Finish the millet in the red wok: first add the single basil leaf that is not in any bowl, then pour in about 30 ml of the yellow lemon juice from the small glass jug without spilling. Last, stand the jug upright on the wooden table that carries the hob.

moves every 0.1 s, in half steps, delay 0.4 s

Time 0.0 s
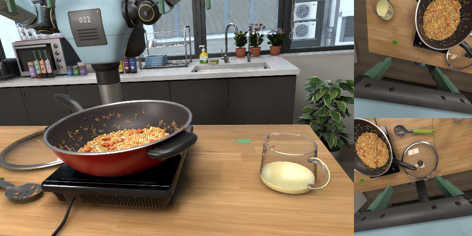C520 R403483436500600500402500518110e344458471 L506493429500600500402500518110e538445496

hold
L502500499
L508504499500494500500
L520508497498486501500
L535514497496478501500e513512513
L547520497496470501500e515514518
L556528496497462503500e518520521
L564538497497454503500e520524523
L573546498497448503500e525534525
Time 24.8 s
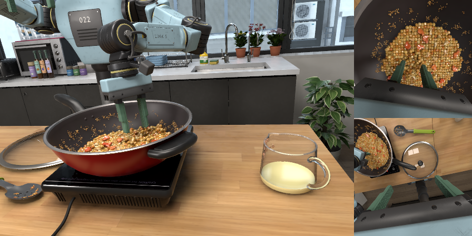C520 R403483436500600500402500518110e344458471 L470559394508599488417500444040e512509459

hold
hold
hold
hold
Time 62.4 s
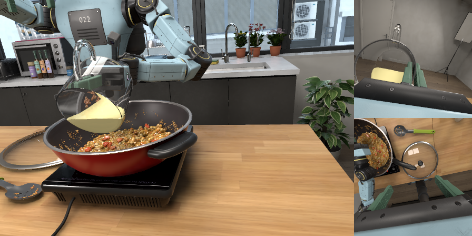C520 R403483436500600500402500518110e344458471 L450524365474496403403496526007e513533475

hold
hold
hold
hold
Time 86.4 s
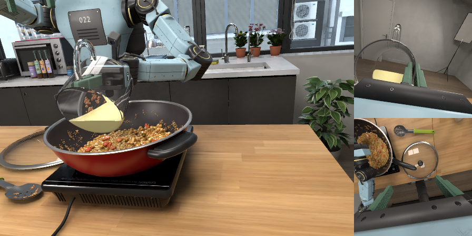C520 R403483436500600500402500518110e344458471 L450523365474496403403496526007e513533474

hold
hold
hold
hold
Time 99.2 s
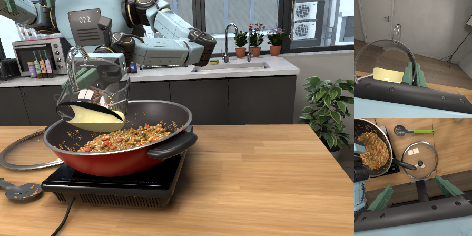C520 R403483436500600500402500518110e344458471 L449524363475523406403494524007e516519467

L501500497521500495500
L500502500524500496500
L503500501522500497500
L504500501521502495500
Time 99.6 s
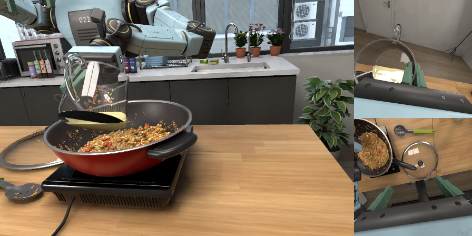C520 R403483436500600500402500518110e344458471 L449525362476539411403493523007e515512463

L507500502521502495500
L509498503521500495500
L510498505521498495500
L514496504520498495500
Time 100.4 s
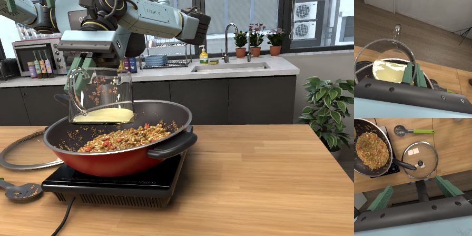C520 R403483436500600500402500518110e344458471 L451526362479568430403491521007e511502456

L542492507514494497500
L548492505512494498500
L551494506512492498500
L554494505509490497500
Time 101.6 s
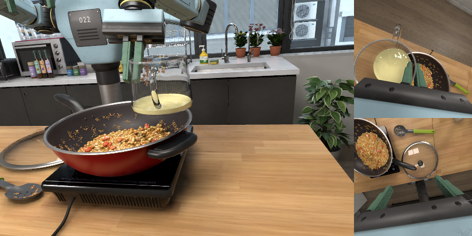C520 R403483436500600500402500518110e344458471 L479523366490586450400491504007e517494458

L565506504500488500500
L563508504499486498500
L563510504499486498500
L560512503499488498500
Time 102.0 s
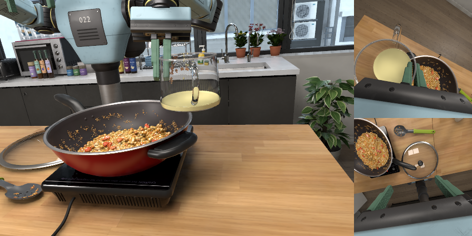C520 R403483436500600500402500518110e344458471 L493523366496586449401491494007e522494461

L560514503499488498500
L556518504500488500500
L554522505500488500500
L552524504501488497500
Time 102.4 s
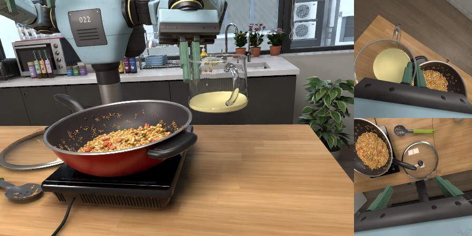C520 R403483436500600500402500518110e344458471 L507526367500586449402491485007e526494465

L549526502501490497500
L547530503500490500500
L546532504500492500500
L542532505499492498500
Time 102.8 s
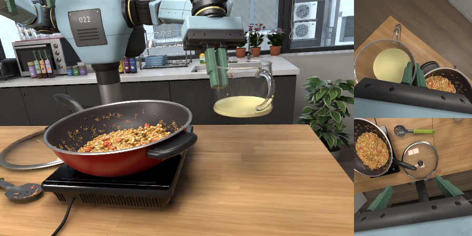C520 R403483436500600500402500518110e344458471 L520530367505586449403491476007e529495468

L537536504499494498500
L535540503499496498500e503506503
L530544502500496500500e501506502
L527544504
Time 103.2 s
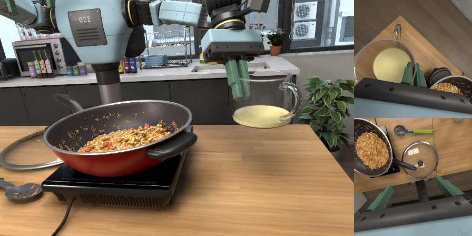C520 R403483436500600500402500518110e344458471 L530537368508586450405491469007e530497469

L520546504
L516544503501500497500
L513544502
L509542503
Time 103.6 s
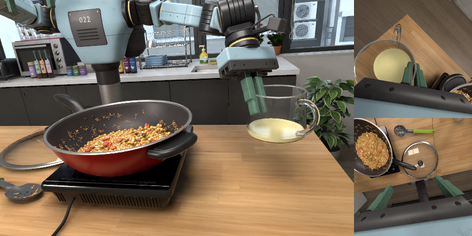C520 R403483436500600500402500518110e344458471 L538546368510586450407491465007e530499470

L507538502
L504536501
L503532501
L503526501
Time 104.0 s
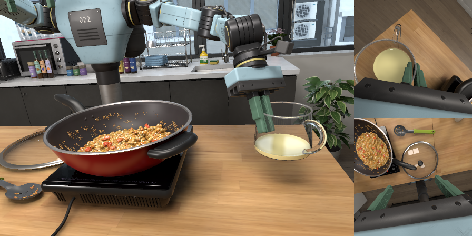C520 R403483436500600500402500518110e344458471 L542556369511586451407491465007e529503470

L501522502
L501516502
L501512502
L501508502
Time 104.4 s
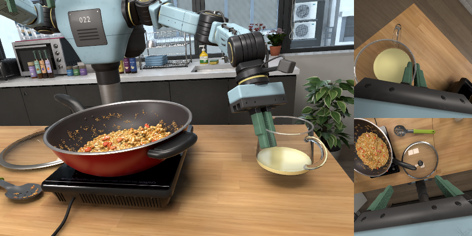C520 R403483436500600500402500518110e344458471 L543565369511586450407491465007e527506469

L500504500
L500502500
hold
hold
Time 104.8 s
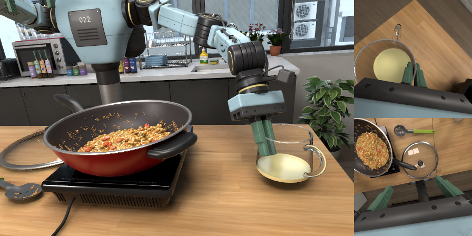C520 R403483436500600500402500518110e344458471 L543569369511586450407491465007e526508469

hold
hold
L500500500
L500502500
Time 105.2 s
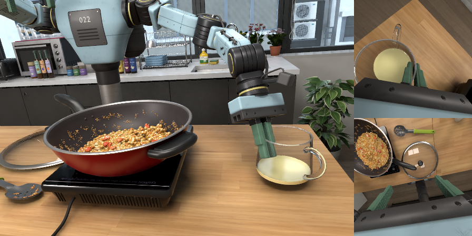C520 R403483436500600500402500518110e344458471 L543570369511586451407491465007e525508469

L500504500
L501508502
L501510502
L500510500
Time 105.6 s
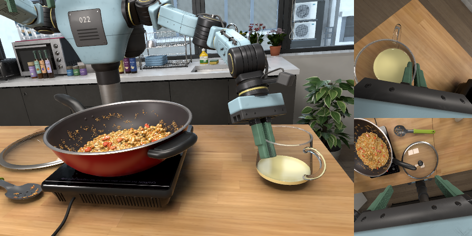C520 R403483436500600500402500518110e344458471 L543570369511586451407491465007e525508468

L502508499
L500508500
L500506500
L500504500
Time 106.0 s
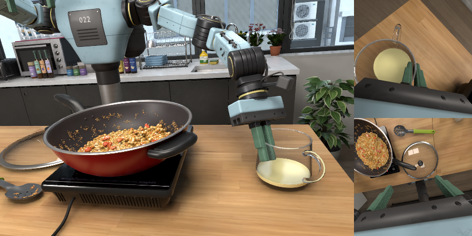C520 R403483436500600500402500518110e344458471 L543572369511586451407491465007e525509468

hold
hold
hold
hold
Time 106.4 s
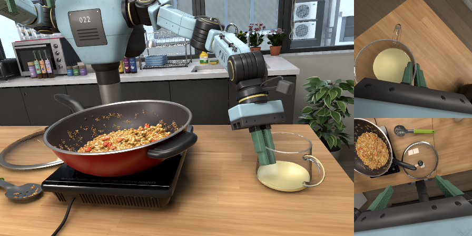C520 R403483436500600500402500518110e344458471 L543574369511586451407492465007e523510468

hold
hold
hold
hold
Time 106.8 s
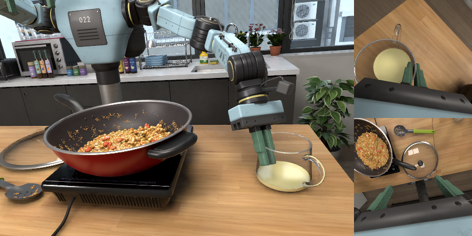C520 R403483436500600500402500518110e344458471 L543574369511586451407492465007e523510467

hold
hold
hold
hold
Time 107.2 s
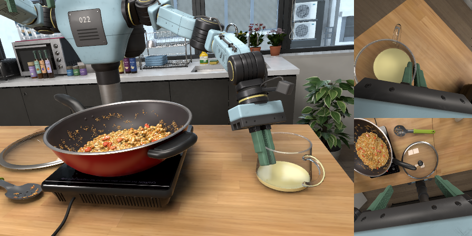C520 R403483436500600500402500518110e344458471 L543574369511586451407492465007e523510467

hold
hold
hold
hold
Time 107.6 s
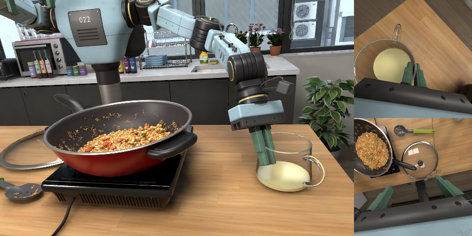C520 R403483436500600500402500518110e344458471 L543574369511586451407492465007e523510467

hold
hold
hold
hold
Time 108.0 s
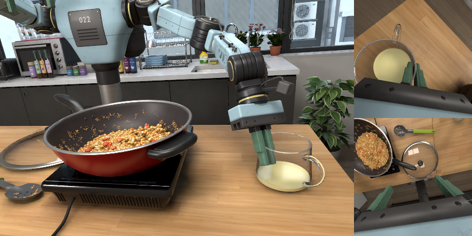C520 R403483436500600500402500518110e344458471 L543574369511586451407492465007e523510467

hold
hold
hold
hold
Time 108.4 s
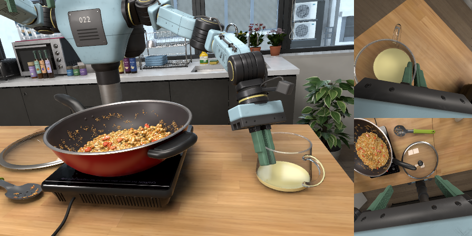C520 R403483436500600500402500518110e344458471 L543574369511586451407492465007e523510467

hold
hold
hold
hold
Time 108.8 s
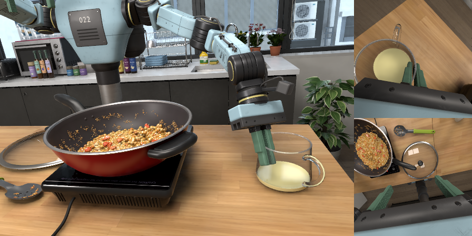C520 R403483436500600500402500518110e344458471 L543574369511586451407492465007e523510467

hold
hold
hold
hold
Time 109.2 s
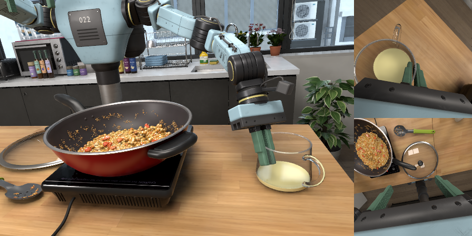C520 R403483436500600500402500518110e344458471 L543574369511586451407492465007e523510467

hold
hold
hold
hold
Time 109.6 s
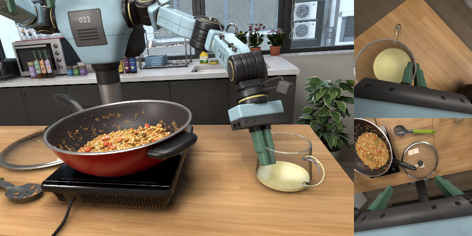C520 R403483436500600500402500518110e344458471 L543574369511586451407492465007e523510467

hold
hold
hold
hold
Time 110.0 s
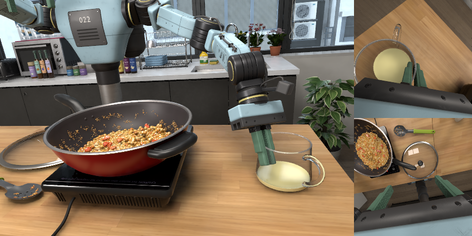C520 R403483436500600500402500518110e344458471 L543574369511586451407492465007e523510467

hold
hold
hold
hold
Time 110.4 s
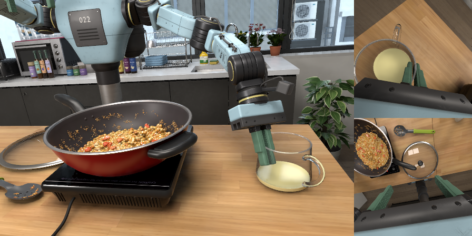C520 R403483436500600500402500518110e344458471 L543574369511586451407492465007e523510467

hold
hold
hold
hold
